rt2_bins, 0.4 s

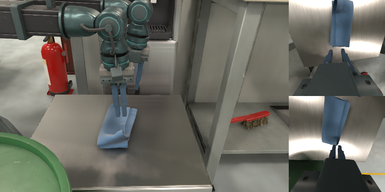R 396 -588 548, 4 -5 -100, 70 -71 6, 6. L 520 -499 549, -8 9 -99, -70 70 12, 28. Camera 56 -971 909, 64 57 -52, 68 -74 3

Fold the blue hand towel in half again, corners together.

0 127 129 135 99 99 130 229 124 130 128 125 125 128 165
